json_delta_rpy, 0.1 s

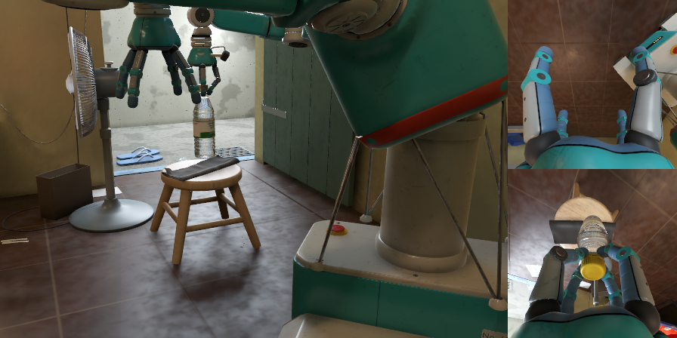R 630 -332 493, -1 -1 -100, 88 48 -1, 20, tips 0 -16 122, 18 0 122, 0 17 122, -15 0 121. L 451 224 562, 1 -1 -100, 0 -100 1, 126, tips 0 73 123, 73 0 123, 0 -73 123, -73 0 123. Camera 29 930 670, 32 -91 -28, -94 -33 1

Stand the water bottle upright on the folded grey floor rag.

{"right": {"position": {"x": 8.7, "y": -12.7, "z": -1.1}, "rotation": {"roll": 0.1, "pitch": 0.1, "yaw": 0.0}, "grip": 0.04}}
